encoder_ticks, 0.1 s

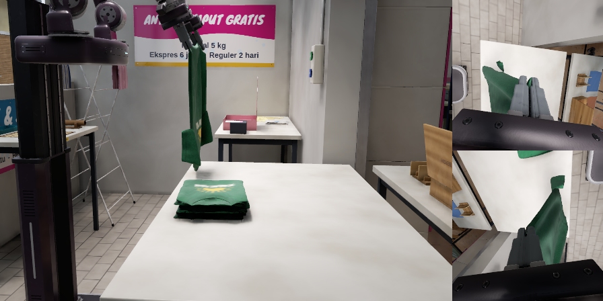R joints -23 13 0 139 4 3 -71, 393 -49 488, 40 17 -90, -92 4 -40, 3. L joints 7 -17 43 118 -58 15 -46, 396 276 497, 43 26 -86, 90 -11 42, 6. Torso joints 986. Base. Camera 614 -1481 400, -6 98 -18, 100 6 1
1791,2199,2043,3626,2093,2080,1238,3,2123,1858,2532,3393,1392,2214,1526,6,986,0,0,2048

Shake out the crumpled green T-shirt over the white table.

1791,2201,2042,3627,2104,2079,1227,0,2077,1840,2574,3372,1263,2278,1670,4,987,0,0,2048
